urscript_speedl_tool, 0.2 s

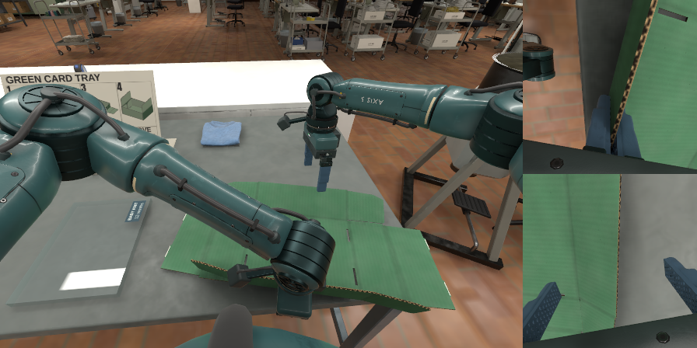R 136 395 454, 1 99 -14, -10 14 99, 110. L 55 449 191, 3 97 24, 13 -24 96, 2. Base. Head -6 41. Camera 489, 0 66 75, 100 0 0

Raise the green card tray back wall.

speedl(in_tool([0.000, 0.000, 0.000, 0.00, 0.00, 0.00]), a=5) # right
rq_move(0) # right
speedl(in_tool([-0.023, 0.046, 0.012, -0.04, 0.07, -0.27]), a=5) # left
rq_move(255) # left
set_base([0.000, 0.000, 0.00])
set_head([0.00, 0.00])
